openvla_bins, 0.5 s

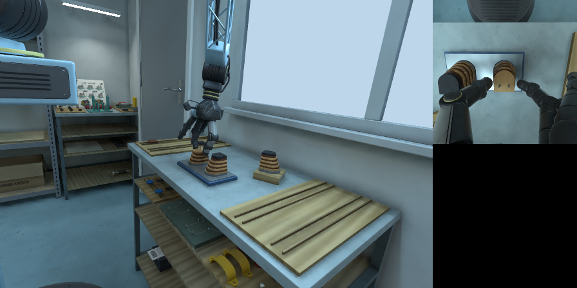R -58 11 846, -20 97 14, -55 -23 80, 51, tips 0 -38 176, 30 123 159, 0 36 178, -30 122 159. Base. Camera 307, 7 -96 -25

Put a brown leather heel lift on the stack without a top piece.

122 104 129 127 139 131 85 128 128 128 128 129 128 128 128 128 128 129 128 128 128 128
